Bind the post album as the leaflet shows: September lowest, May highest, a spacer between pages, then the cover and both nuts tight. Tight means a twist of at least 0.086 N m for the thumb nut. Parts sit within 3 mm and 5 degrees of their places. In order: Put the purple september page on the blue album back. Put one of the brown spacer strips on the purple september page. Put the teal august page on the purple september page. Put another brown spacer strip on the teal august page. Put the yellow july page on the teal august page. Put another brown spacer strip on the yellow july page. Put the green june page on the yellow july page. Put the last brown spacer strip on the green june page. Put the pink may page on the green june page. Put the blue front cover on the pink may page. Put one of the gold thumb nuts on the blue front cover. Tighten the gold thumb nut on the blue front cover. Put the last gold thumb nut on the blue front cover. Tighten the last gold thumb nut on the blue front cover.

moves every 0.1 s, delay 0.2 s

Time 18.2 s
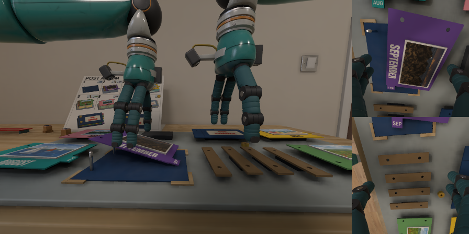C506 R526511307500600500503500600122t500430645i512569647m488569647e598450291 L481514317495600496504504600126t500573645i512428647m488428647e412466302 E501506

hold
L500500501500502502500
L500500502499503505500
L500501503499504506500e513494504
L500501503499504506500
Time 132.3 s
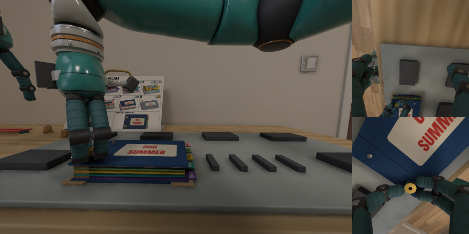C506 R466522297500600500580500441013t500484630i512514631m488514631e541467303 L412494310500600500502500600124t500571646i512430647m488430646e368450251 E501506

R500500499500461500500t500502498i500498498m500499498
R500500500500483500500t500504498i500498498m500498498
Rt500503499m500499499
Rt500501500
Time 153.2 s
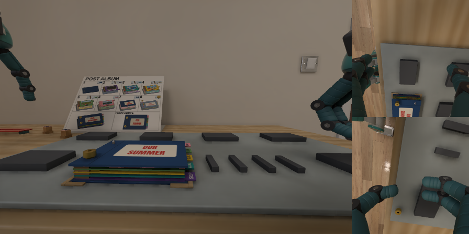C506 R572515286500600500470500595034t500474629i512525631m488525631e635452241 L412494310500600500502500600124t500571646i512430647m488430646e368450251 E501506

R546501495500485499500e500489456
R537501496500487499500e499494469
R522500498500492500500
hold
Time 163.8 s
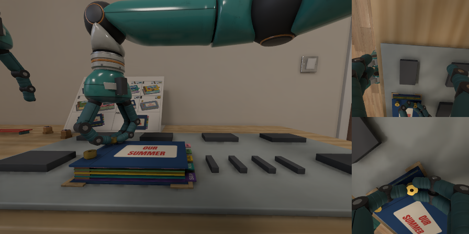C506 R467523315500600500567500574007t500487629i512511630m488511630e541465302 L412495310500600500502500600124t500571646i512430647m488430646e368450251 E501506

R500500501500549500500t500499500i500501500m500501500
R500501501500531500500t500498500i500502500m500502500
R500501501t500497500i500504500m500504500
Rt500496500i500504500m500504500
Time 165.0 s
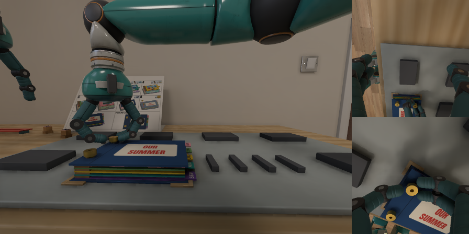C506 R467523315500600500562500579019t500481629i512517630m488517630e540464302 L412494310500600500502500600124t500571646i512430647m488430646e368450251 E501506

R500500499500444500500
R500500500500444500500e500500500
R500500500500445500500
R501500500500445500500
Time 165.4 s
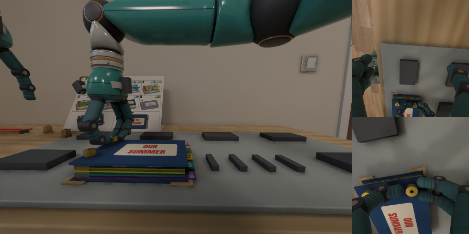C506 R467523315500600500494500600019t500481629i512517630m488517630e540465302 L412494310500600500502500600124t500571646i512430647m488430646e368450251 E501506

R501501499500444500500
R500500500500444500500e500499500
R500500501500445500500
R500499501500445500500
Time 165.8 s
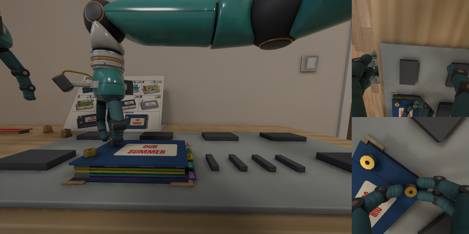C506 R467523315500600500422500563019t500481629i512517630m488517630e541466302 L412494310500600500502500600124t500571646i512430647m488430646e368450251 E501506

R500500500500444500500
R500500500500444499500e500499499
R500500501500444499500
R500500501500445500500
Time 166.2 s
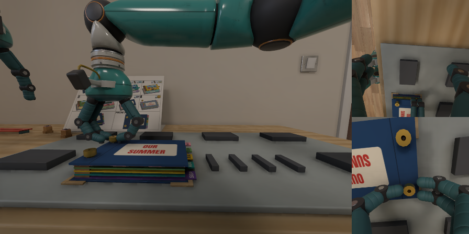C506 R467523315500600500401500485019t500481629i512517630m488517630e540467302 L412494310500600500502500600124t500571646i512430647m488430646e368450251 E501506

R500501500500445500500
R499500500500444500500e499499500
R498500500500444500500
R499500500500445500500
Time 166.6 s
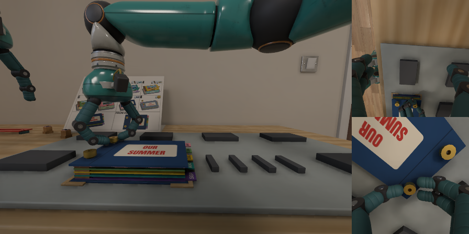C506 R467522315500600500453500412019t500481629i512517630m488517630e540467302 L412494310500600500502500600124t500571646i512430647m488430646e368450251 E501506

R500500499500445500500e500500500
R500501499500444500500
R500500500500444500500t500506500i500496500m500495500
R500501499500445500500e500500500
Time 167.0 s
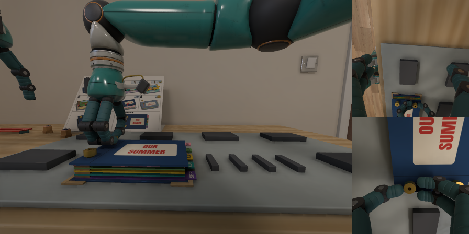C506 R467523315500600500523500403019t500481629i512517630m488517630e540467302 L412494310500600500502500600124t500571646i512430647m488430646e368450251 E501506

R500500499500445500500t500505500i500496500
R500500499500444500500t500499500m500499500
R500500499500456500500t500500499i500499499
R500500499500479500500t500502498i500498499m500499499
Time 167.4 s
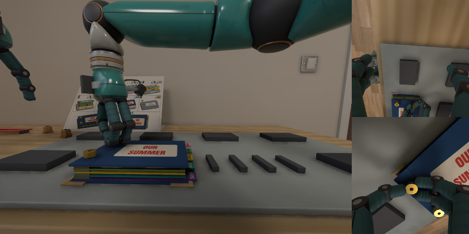C506 R467523315500600500587500451011t500486630i512514631m488513630e540468302 L412494310500600500502500600124t500571646i512430647m488430646e368450251 E501506

Rt500503498m500498499
Rt500501499i500499499m500499499
Ri500498499m500499500
R500500500500512500500
R499499500500534500500t500502500e499497500
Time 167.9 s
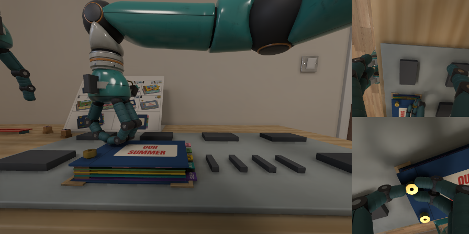C506 R467523315500600500595500468010t500486629i512514630m488512629e540469302 L412494310500600500502500600124t500571646i512430647m488430646e368450251 E501506

R499499501500550500500
R499499501500555500500
R499500500500556500500t500502499i500497499m500499500e501497499
R500500500500555500500
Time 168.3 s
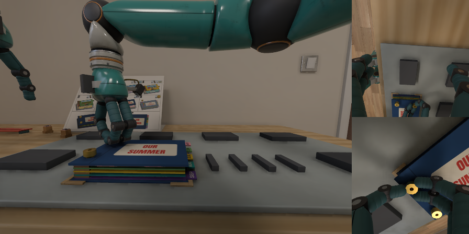C506 R467522315500600500565500424010t500486629i512514630m488511630e540468302 L412494310500600500502500600124t500571646i512430647m488430646e368450251 E501506

R500499500500555500500t500503498i500497499
R500500500500556500500t500504498m500499499
R500500500500556500500i500497498m500498499e500498500
R500500499500555500500
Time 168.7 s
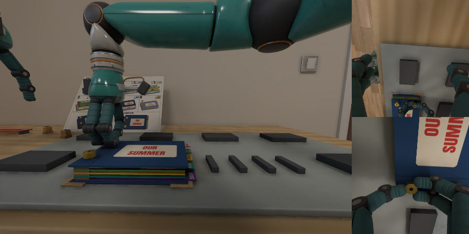C506 R467523315500600500489500401009t500486629i512513630m488510630e540468302 L412495310500600500502500600124t500571646i512430647m488430646e368450251 E501506

R500499499500555500500t500505498i500496499
R499499499500555500500
R499499499500556500500e500497500
R499500499500556500500t500505497
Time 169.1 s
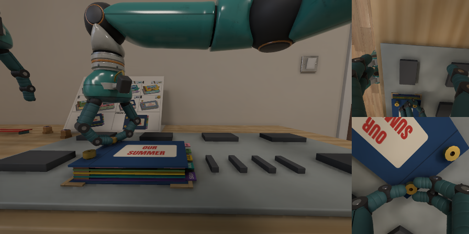C506 R467523316500600500419500441008t500486629i512512630m488510629e540468302 L412494310500600500502500600124t500571646i512430647m488430646e368450251 E501506

R499500499500555500500
R499499499500555500500e500497500
R499499499500556500500
R499499499501556500500
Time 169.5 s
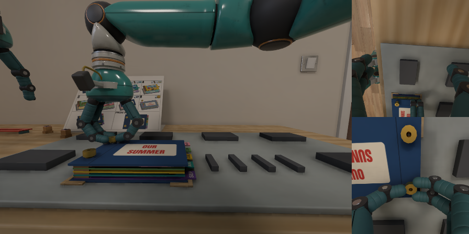C506 R467523316500600500402500520008t500486629i512512630m488509629e540467302 L412494310500600500502500600124t500571646i512430647m488430646e368450251 E501506

R499499499501555500500
R499499500500555500500e500495499
R499499500500555500500
R498499500500556500500
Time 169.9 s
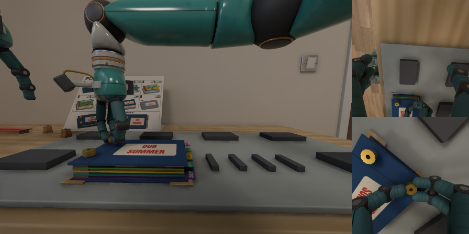C506 R467523315500600500448500585008t500486629i512512630m488510629e541466302 L412494310500600500502500600124t500571646i512430647m488430646e368450251 E501506

R498500500500556500500
R499499500501556500500t500506497i500496498m500497499
R499499500501556500500e499496500
R499499500500556500500
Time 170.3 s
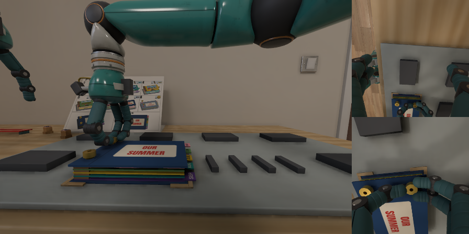C506 R467523315500600499528500596007t500487629i512512631m488510629e540466302 L412494310500600500502500600124t500571646i512430647m488430646e368450251 E501506

R499499500500556500500t500502499i500498499m500499499
R499499500500555500500t500499500i500499500m500500499e499495499
R499500500500543500500t500498500i500501500m500502500
R500500500500521500500t500497500i500502500m500503500
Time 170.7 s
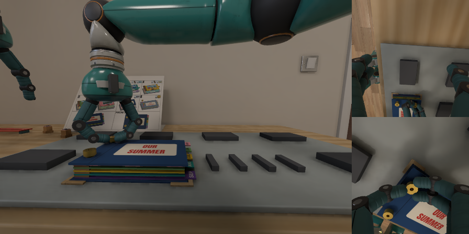C506 R467523315500600500590500545008t500487629i512513631m488510629e540464302 L412494310500600500502500600124t500571646i512430647m488430646e368450251 E501506

R500500500500506500500t500496500i500504499m500504500
Rt500496500m500504500
R500500500t500498500i500503500
R500500500500494500500m500502500
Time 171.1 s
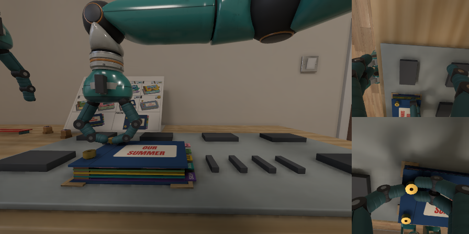C506 R467523315500600500599500517016t500482630i512516630m488514629e540464302 L412495310500600500502500600124t500571646i512430647m488430646e368450251 E501506

R500500500500474500500m500502501
R500500500500455500500
R500500500500446500500e502500500
R501500500500445500500
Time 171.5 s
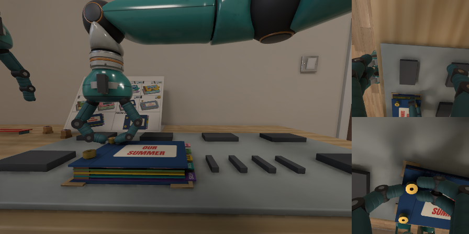C506 R467523315500600500586500550019t500482629i512517631m488516630e540465302 L412494310500600500502500600124t500571646i512430647m488430646e368450251 E501506

R501499501500445500500m500501500
R500500500500444500500
R500501500500444500500e500501500
R500500500500444500500
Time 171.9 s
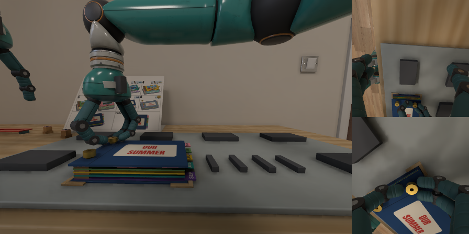C506 R467522315500600500532500595019t500482629i512517631m488517630e540466302 L412494310500600500502500600124t500571646i512430647m488430646e368450251 E501506

R500499501500445500500
R500500501500445500500
R499500500500445500500e499500500
R500500500500444500500
